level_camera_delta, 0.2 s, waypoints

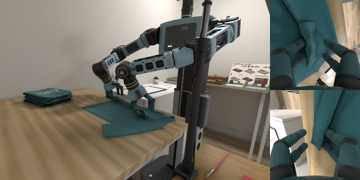R -104 239 915, 39 82 42, -56 57 -60, 35, tips 18 -26 131, 19 26 131, -19 25 131, -19 -25 131. L 62 240 668, 48 87 13, 84 -49 22, 36, tips 18 26 131, 19 -26 131, -19 -26 131, -19 26 131. Base. Camera 1114, 1 21 98, 100 -4 0

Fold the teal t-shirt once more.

R500500500491500509499t500500500i500500500m500500500r500500500 L500502500495500513499t500500500i500500500m500500500r500500500 B500500500
